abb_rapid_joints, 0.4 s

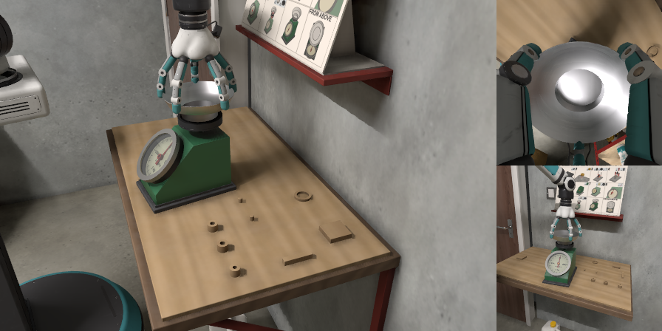R joints 42 20 101 0 59 70, 452 -346 246, 0 1 -100, -36 -93 -1, 156, tips 0 -86 147, 83 -27 147, 51 70 147, -50 69 147, -81 -26 147. Torso joints 730. Base. Camera 55 -1219 604, 45 74 -50, 85 -52 -1
MoveAbsJ [41.6,20.2,101.2,0.4,59.0,69.5], vmax, fine, tool0;
g_MoveTo 156.4;
Set_thumb [0.0,-86.4,147.0];
Set_index [82.7,-27.2,146.7];
Set_middle [51.3,70.1,146.5];
Set_ring [-50.3,68.9,146.6];
Set_little [-80.7,-26.4,146.9];
Set_torso [730.4];
Set_base [0.0,0.0,0.0];

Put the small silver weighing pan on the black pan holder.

MoveAbsJ [41.6,20.6,101.5,0.4,58.3,69.5], vmax, fine, tool0;
g_MoveTo 141.6;
Set_thumb [0.0,-81.6,148.3];
Set_index [74.1,-24.6,149.6];
Set_middle [46.5,64.1,148.8];
Set_ring [-45.2,62.1,148.7];
Set_little [-73.2,-23.7,149.0];
Set_base [0.0,0.1,0.0];
